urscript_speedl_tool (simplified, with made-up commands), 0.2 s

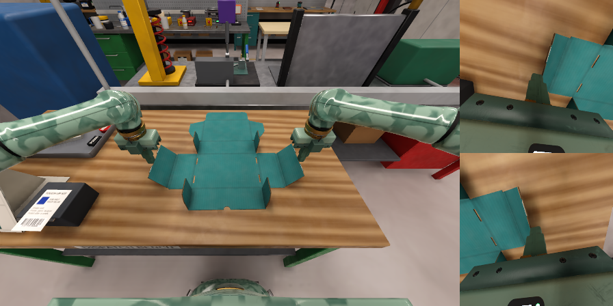R 254 421 354, 1 100 1, 100 -1 1, 0. L -278 421 345, -1 100 0, 100 1 2, 0. Base. Head 0 48. Camera 497, 0 75 67, 100 0 0

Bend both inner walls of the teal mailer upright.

right: speedl(in_tool([0.000, -0.093, -0.013, 0.00, 0.00, 0.00]), a=5)
right: rq_move(255)
left: speedl(in_tool([0.000, 0.090, -0.006, 0.00, 0.00, 0.00]), a=5)
left: rq_move(243)
set_base([0.000, 0.000, 0.00])
set_head([0.00, 0.00])
